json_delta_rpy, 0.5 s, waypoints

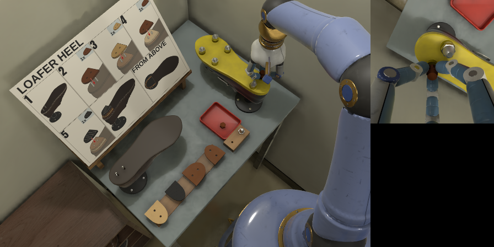R 428 -272 160, -1 -1 -100, 100 8 -1, 13, tips 0 -14 146, 13 7 146, -12 7 146. Base. Camera 206 227 1008, 30 -26 -92, -74 -68 -5

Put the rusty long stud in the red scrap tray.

{"arm": {"position": {"x": 2.2, "y": 4.5, "z": 32.7}, "rotation": {"roll": 0.0, "pitch": -0.1, "yaw": 7.3}, "grip": 0.00, "thumb": {"thumb_x": 0.0, "thumb_y": 6.2, "thumb_z": -2.9}, "index": {"index_x": -6.6, "index_y": -4.1, "index_z": -3.9}, "middle": {"middle_x": 7.0, "middle_y": -5.1, "middle_z": -4.0}}}
